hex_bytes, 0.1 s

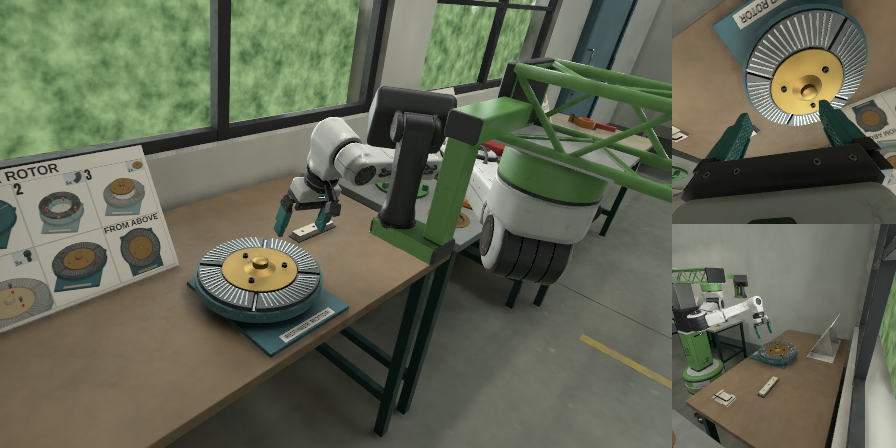R -13 508 879, -22 96 18, -83 -9 -54, 93. Base. Camera 700, 6 49 87, 99 -13 0

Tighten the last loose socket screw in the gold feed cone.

8058097DC7F37B97E5000800800800
